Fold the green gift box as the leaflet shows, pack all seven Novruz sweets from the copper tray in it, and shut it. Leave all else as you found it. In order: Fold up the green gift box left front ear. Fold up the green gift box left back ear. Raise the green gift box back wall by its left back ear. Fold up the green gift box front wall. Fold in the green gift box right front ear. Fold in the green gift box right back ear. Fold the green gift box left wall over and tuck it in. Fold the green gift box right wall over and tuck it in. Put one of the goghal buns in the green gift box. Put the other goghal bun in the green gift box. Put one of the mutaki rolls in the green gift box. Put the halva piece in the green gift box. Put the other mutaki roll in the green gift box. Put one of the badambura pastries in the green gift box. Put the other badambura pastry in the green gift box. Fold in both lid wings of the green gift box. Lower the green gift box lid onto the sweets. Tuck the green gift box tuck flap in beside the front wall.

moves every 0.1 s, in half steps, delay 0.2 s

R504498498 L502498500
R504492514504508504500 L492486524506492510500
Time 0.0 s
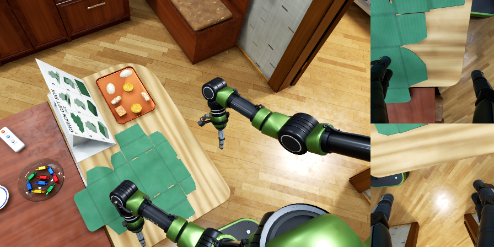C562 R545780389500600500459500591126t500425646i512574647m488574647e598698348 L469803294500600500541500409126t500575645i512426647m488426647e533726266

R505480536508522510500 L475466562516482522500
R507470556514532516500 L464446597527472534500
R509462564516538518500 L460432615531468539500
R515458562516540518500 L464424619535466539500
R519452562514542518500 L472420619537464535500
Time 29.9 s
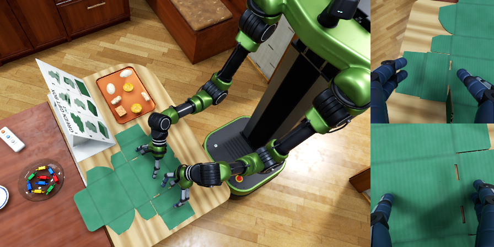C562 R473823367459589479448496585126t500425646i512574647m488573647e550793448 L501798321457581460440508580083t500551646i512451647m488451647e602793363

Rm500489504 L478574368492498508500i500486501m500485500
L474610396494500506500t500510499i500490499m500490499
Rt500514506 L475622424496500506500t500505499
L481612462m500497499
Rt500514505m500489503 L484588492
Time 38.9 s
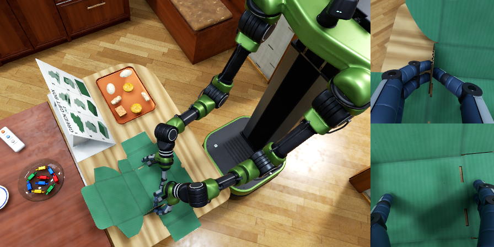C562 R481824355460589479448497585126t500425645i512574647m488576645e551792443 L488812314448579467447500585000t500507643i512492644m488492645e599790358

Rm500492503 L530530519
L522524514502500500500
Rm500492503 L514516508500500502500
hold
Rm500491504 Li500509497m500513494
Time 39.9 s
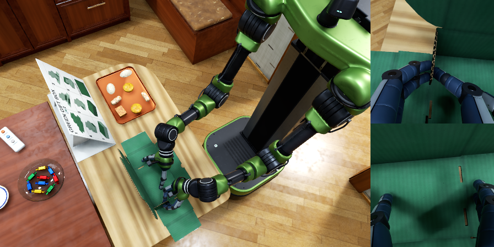C562 R481823355460589479448496585126t500424645i512574647m488575646e551791443 L496817320447578467447500585000t500507643i512492644m488491646e608795363

L504512502500502500500t500478486i500515493m500521488
Rt500504502 L506516504500502502500i500516493
Rm500489504 L508520506498500504500
L508520506
hold
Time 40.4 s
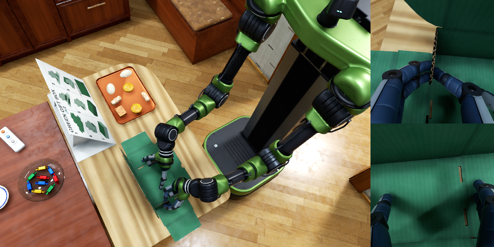C562 R481823355460589479448496585126t500424645i512574647m488575646e551791443 L497818320446577467447500585000t500506643i512492644m488492645e609795364

Rm500488504
Rt500505502
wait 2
R502486508510506502500m500487505 L502510502
R506440516508510504500
R524394526502514512500t500506502 L502512502i500515494m500522487
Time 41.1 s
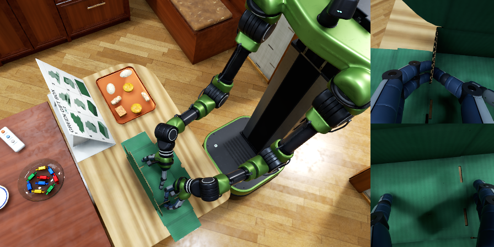C562 R481823355460589479448496585126t500424645i512574647m488575646e551791443 L497819320445576465447500585000t500506643i512492644m488492646e611796365

R551368537492516520500t500501500m500502499
R583392550488518524500t500497499m500508497 L500510502
R605430560488522524500m500510497
R625466568488526524500t500497499m500507497
R635492572490528524500
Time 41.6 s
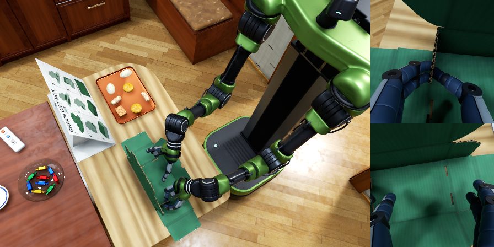C562 R487805360451585482456494590125t500428647i512574647m488567649e557795446 L497820320445576465447500585000t500505642i512492644m488491646e611797365

R621514558492524520500
R597536538494518514500
R568564513
R546582495
R510574476500502502500
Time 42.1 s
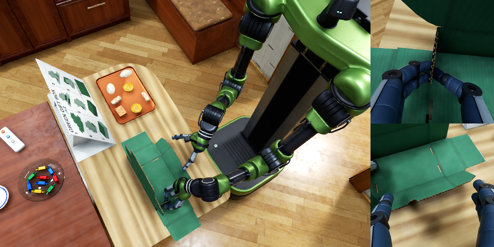C562 R512803372435575487474495596126t500425646i512574647m488574646e577802465 L497820320445576465447500585000t500505642i512492644m488491646e611796365

R475548462 L500508502500500500500t500480488m500524486
R457512463 L502508504496502506500
R449492467t500497499 L506510510492502514500t500479487i500519491m500520490
R451492473t500495498 L508512512488502522500
R456502477t500494498 L510510512486502526500
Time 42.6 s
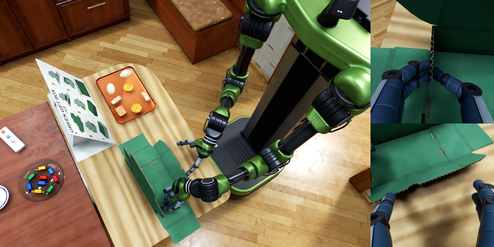C562 R516812369434573483473498596126t500429647i512574647m488574646e579802469 L496819319444574464447501585000t500505642i512490645m488491645e611796365

R464512481t500494498 L510508512488502520500
R470516483t500495498
R478506488 L508508510496500506500
L506512508498500506500
Rt500501500 L506516508496500508500
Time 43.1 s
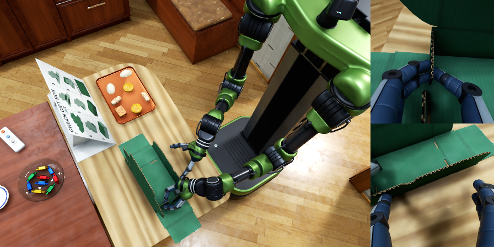C562 R508811364435574485475497597126t500422645i512574647m488574646e575801461 L497820319433562458447500585000t500505642i512490646m488492645e618799369

L506520508496502508500
Rt500502501 L506520508496502508500
hold
Rt500502501 L506520508496502506500
Rt500503501
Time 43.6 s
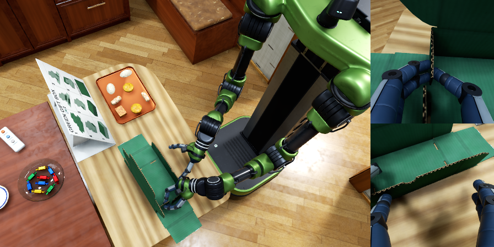C562 R507811364434574487474495596126t500423644i512574647m488574646e574801460 L497820319432560457446500584000t500505642i512490646m488492645e619799370

hold
hold
R490500496t500503502
R488500492t500503502
R484502488t500503502
R482502488
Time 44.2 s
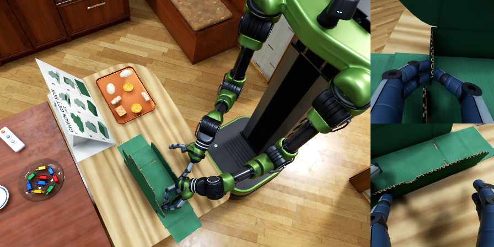C562 R507811364434574486474495596126t500424645i512574647m488574646e574801460 L497820319433560457446500584000t500505642i512490646m488492645e619799370

R482504490 L504522508
L504524510
L504528510
Rt500500499 L504530510
hold
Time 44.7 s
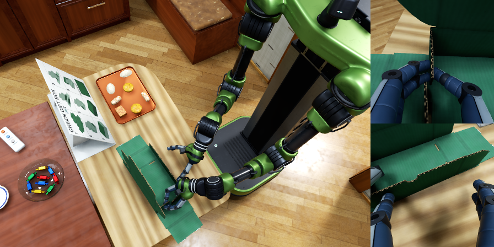C562 R506810362434574485473495596126t500426647i512574647m488574646e573801458 L497820319433561457446500584000t500505642i512490646m488492645e618799369

hold
R503504530t500499500
R507504560502504498500t500505500i500496500m500495500
R491506580502500492500i500495500m500494500
R468506585504492484500t500509500i500492500m500491500
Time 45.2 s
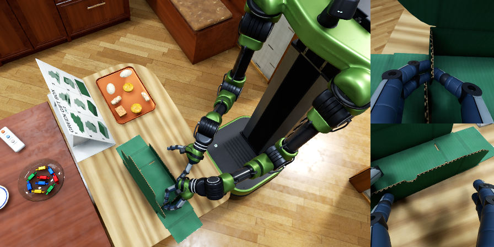C562 R505811363434574486474495596126t500425645i512574647m488574646e573801459 L497820319433561457446500584000t500505642i512490646m488492645e618799369

R438512591506488480500t500511500i500489500m500488500
R418514598506484476500t500511500i500489500m500488500
R406514598506484474500t500511500i500489500m500488500
R404512592506484474500t500511500i500489500m500488500
R409508574506484474500t500511500i500489500m500488500
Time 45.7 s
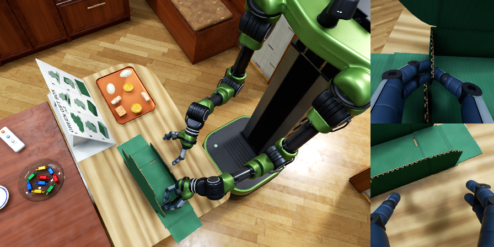C562 R498813381443581485469496595104t500439646i512561647m488559647e575802467 L497820320433561458447500585000t500505642i512490646m488492645e618799369

R417506552506484476500t500511500i500489500m500488500
R416496514504488482500t500511500i500489500m500489500
R416488478t500509500i500490500m500495500
R427484443t500504500i500496500m500495500
R447486425i500500499m500499500
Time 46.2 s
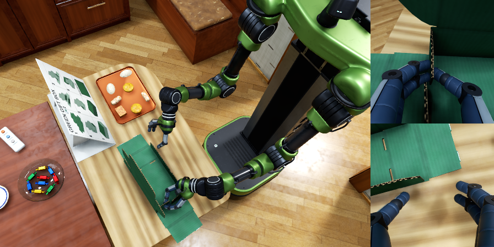C562 R480815395460590481457500590072t500455646i512545647m488543647e561799462 L497820320433561458447500585000t500505642i512490646m488492645e619799369

R476490410t500505499i500496499m500494499
R502492408t500511498i500491499m500490499
R532498413t500515497i500488499m500488499
R557502425t500495501i500501501m500503501
R579510451t500489502
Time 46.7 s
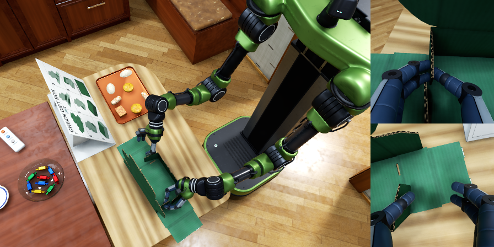C562 R470813381462591482456500590054t500465645i512538646m488535646e549794452 L497820320433561458447500585000t500505642i512490646m488492645e619799369

R586512472t500484502i500506501
R564510491t500490501
R536506497t500493500
Rt500497500
hold
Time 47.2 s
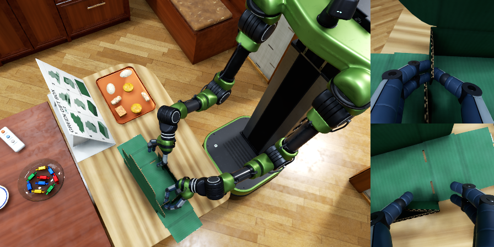C562 R484814370462591482457500590062t500458646i512538647m488538647e556796451 L497820320433561458447500585000t500505642i512490646m488492645e619799369

Rt500501500
hold
R490482498t500502500
R472448499t500503500
R446432501500498502500t500503499
R420444507498494504500t500503499
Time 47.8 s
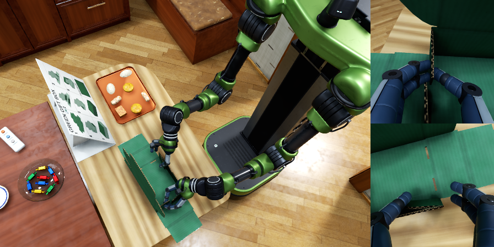C562 R485814370462591482457500590064t500457646i512538647m488538647e556796451 L497820320433561458447500585000t500505642i512491646m488492645e619799369

R396468520496488506500
R377484534496484508500t500501500
R365492536494482510500
R364496524494482510500
R368508502496486508500
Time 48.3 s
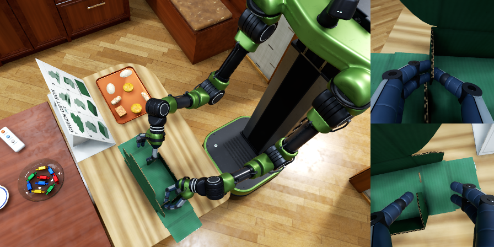C562 R468804373461589478452500587060t500460645i512538647m488538647e544790447 L497820320433561458447500585000t500505642i512491646m488492645e619799369

R376526478
R403546470
R448562475
R496558494498500502500
R538540515496500506500
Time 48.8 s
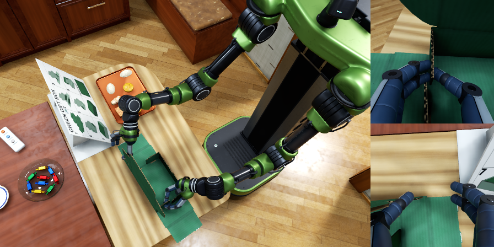C562 R441807373459587472444500583060t500461645i512538647m488538647e527779444 L497820320433561458447500585000t500505642i512490646m488492645e619799369

R566520525494500508500
R588510522494500510500
R598508504494500510500
R598506480494500510500
R585504452494500510500
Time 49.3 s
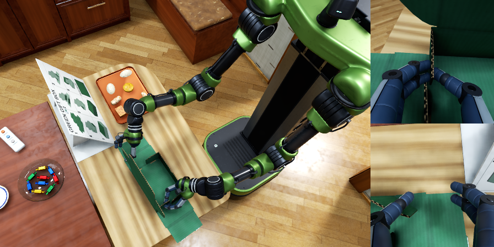C562 R447814376456584470444500583060t500461645i512538647m488538647e535786448 L497820320433561458447500585000t500505642i512490646m488492645e619799369

R565500431492500510500
R538500413492500510500
R510500406492500510500
R492500418494500510500t500498501
R489500448
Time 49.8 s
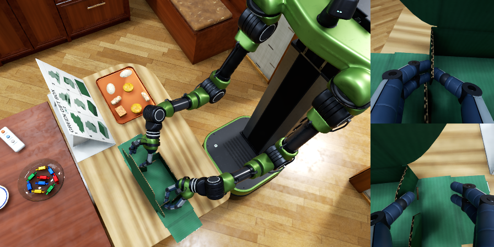C562 R463815366449579466444500583059t500462645i512538647m488538647e548793450 L497820320433561458447500585000t500505642i512491646m488492645e619799369

Rt500498501
R498500494t500498500
Rt500497500
hold
R500496500
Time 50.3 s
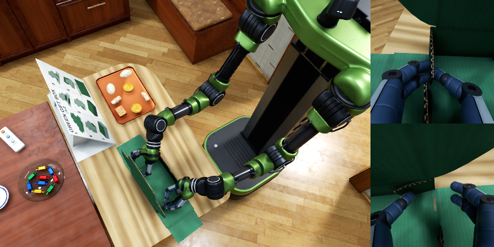C562 R462814356446576464444499583059t500462646i512538647m488538647e546790445 L498820320433561457446500584000t500505642i512490646m488492645e619799370

R508468506t500496500
R518440512498500500500t500503500i500496500m500496500
R526434520492500508500t500504499i500497499m500497499
R530450525486498518500t500510499i500494499m500493499
R533470529481496528500t500516497i500489498m500489498
R531484531477496534500t500502500i500497500m500497500
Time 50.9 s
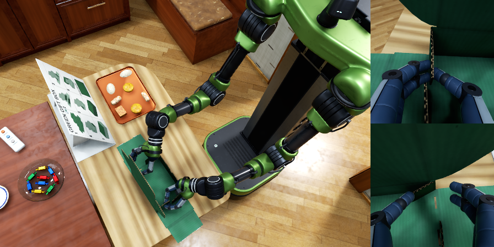C562 R464807357445575463444500583056t500463646i512536647m488536647e548791446 L498820320433561457446500584000t500505642i512490646m488492645e619799370

R520492524482496526500t500504501i500496501m500496501
Rt500499501i500500501m500500501
R502498504496500506500t500509498i500494499m500494499
Rt500501500i500497500m500497500
Rt500505499i500495499m500495499
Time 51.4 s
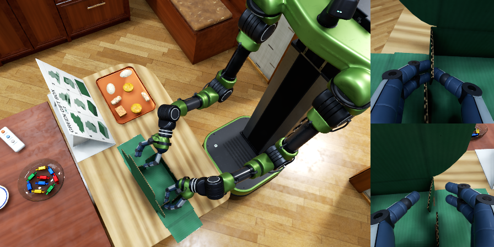C562 R470802362434558453442500581040t500472645i512529647m488529647e558797455 L498820320433561457446500584000t500505642i512490646m488492645e619799369

Rt500497502i500500501m500500501
Rt500498501
hold
R500504498
hold
hold
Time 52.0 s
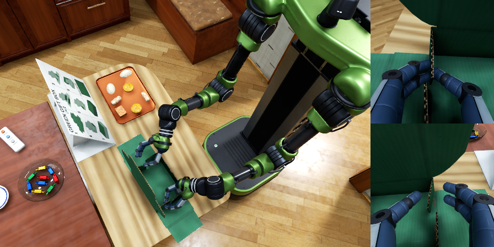C562 R470802362433557453442500581036t500473645i512526647m488526647e559798456 L498820320433561457446500584000t500505642i512490646m488492645e619799370

hold
R496544498t500501500i500499500m500499500
R492582498500502500500t500505499i500496499m500496499
R490596498t500503500i500496500m500496500
R492580498t500505500i500495500m500495500
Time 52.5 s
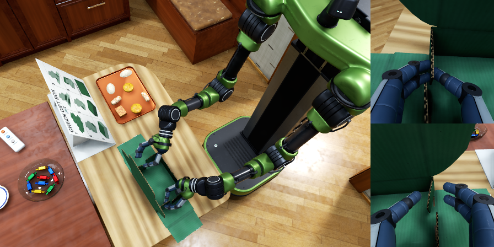C562 R469806362433557453442500581035t500474645i512526647m488526647e559798456 L498820320433561458446500584000t500505642i512490646m488492645e619799370

R494560498t500504500i500495500m500495500
R498550498t500504500i500495500m500495500
R500532500t500504500i500495500m500495500
R500526500t500504499i500497499m500497499
Rt500510496i500492497m500492497
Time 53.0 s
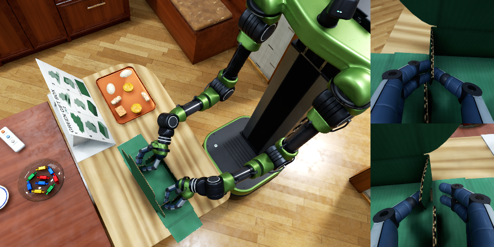C562 R468819362433557453443500582022t500480645i512519647m488519647e561798457 L498820320433561458446500584000t500505642i512490646m488492645e619799369

Rt500517493i500488495m500488495
Rt500518492i500487495m500487495
Rt500515493i500489496m500489496
Rt500511495i500492497m500492497
hold
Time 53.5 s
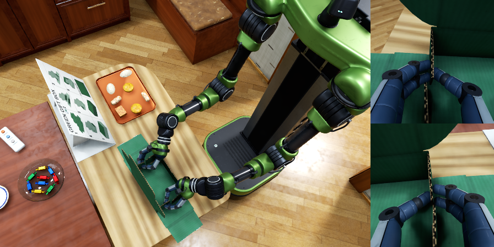C562 R468820362435560454443500582000t500492641i512508643m488508643e560798456 L498820320433561457446500584000t500505642i512490646m488492645e619799369

Rm500492497
Ri500492497
Rt500511495
hold
Rm500491497
Ri500491497
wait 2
Lt500489494i500510495m500510496
Lt500499500i500501500m500501500
Lt500501500i500499500m500499500
Lt500502500i500497500m500497500
Rt500513494 Lt500503500i500497500m500497500
L498528502t500510501i500492500m500492500
Lt500516502i500488500m500487501
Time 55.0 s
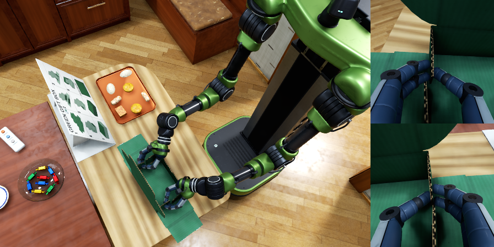C562 R468820362434560454443500582000t500492642i512507644m488507644e560798457 L498820320433562458447500585003t500508643i512488646m488489645e619799369

R498520498 Lt500515502
Lm500492501
hold
Lm500498500
Lt500501500
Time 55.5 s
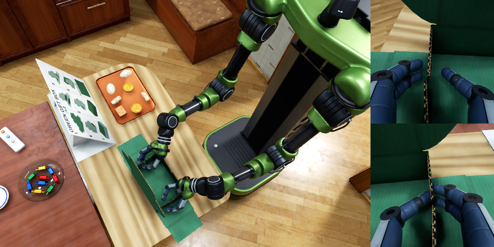C562 R468820362434560454443500582000t500493642i512508644m488508644e560798457 L498820320434562458447500585032t500525645i512476646m488476647e618799369

L500500502494500510500t500503500i500498500m500497500
L506450502496496508500
L512412500498494506500t500505500i500495500m500495500
L520390498504496504500
L538418479516502504500t500508500i500492500m500492500
L559458451530510505500m500494500
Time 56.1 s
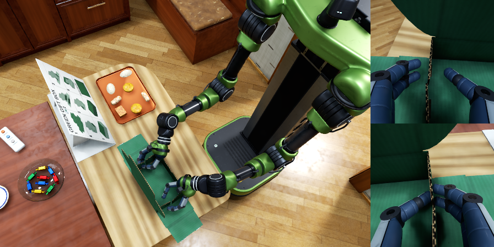C562 R468820362434560455443500582000t500493642i512508644m488508644e560798457 L499812320434562457445499583040t500529645i512473646m488472647e619799370

L582492416540516509500t500507500i500492500m500493500
L598510388544520511500t500507500i500492500m500493500
L602520376544520513500t500507500i500492500m500493500
L596526374544520513500t500508500i500492500m500492500
L586538382542520511500i500495500
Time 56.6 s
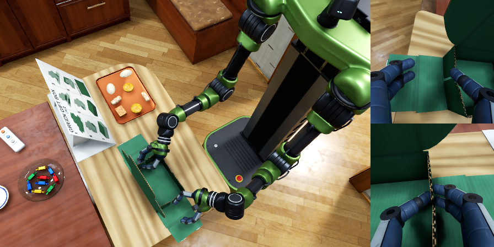C562 R468820362434560455443500582000t500493642i512508644m488508644e560798457 L514805307428566479453476585059t500539645i512462646m488463647e620799363

L574556395536518509500t500503500
L562574407530514507500
L550590417526512506500
L539592429524510506500
L525566454
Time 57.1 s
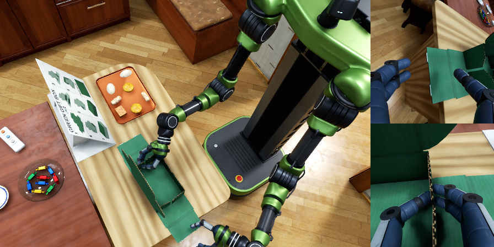C562 R468820362434560454443500582000t500493642i512508644m488508644e560798457 L530816284422562507467450580071t500545645i512457646m488456647e620792344

hold
hold
L500504502500500498500
hold
hold
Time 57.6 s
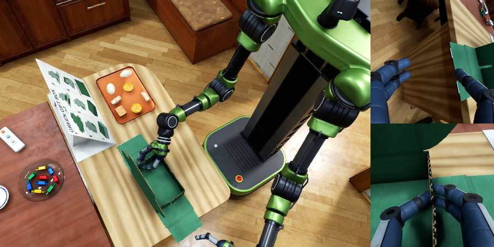C562 R468820362435560454443500582000t500493642i512508644m488508644e560798457 L534826276421559515471442576071t500545645i512457646m488456647e618785331

L498506502
R498518500494500508500 L498538508
L494570518
R498516498492500510500 L485570530
R498516498492500512500 L475542540t500495500i500504500m500504500
L475492538i500503500m500503500
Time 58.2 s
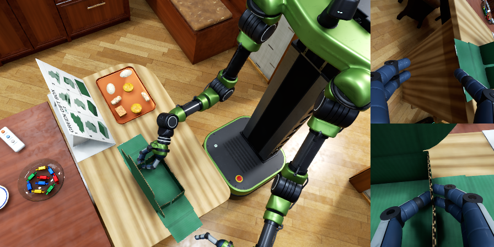C562 R468820362434560454443500582000t500493642i512508644m488508644e560798457 L534831277421559515471442576071t500545645i512457646m488456647e617785331

L479448532t500487499i500510500m500510500
L481414530t500494500i500506500m500506500
L477398538t500493501i500512500m500512500
L473400545t500497501i500512500m500512500
L471412549498502500500t500493501i500512500m500512500
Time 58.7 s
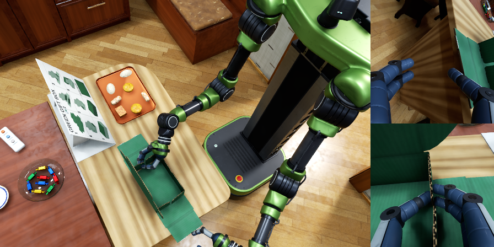C562 R468819362433558454443500582000t500493642i512508644m488508644e560798457 L530830284421559515471442576052t500532644i512463646m488463647e618788337

L469424551498502502500t500491501i500512500m500512500
L465430553498504502500t500496501i500505500m500505500
L457434559496508506500t500499500i500501500
L447436565496512508500t500498499i500503499m500503499
L439444569494512510500t500499499i500502499m500502499
